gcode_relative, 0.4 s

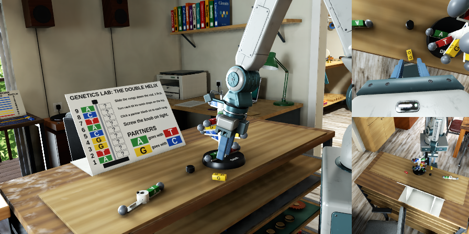R 431 -12 95, 26 -3 -96, -11 -99 0, 36. Camera 182 803 401, 43 -88 -22, -90 -43 -6

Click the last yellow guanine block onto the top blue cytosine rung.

G91 G1 X12.9 Y-0.6 Z-19.1 A-0.3 B0.1 C6.8 S35.9
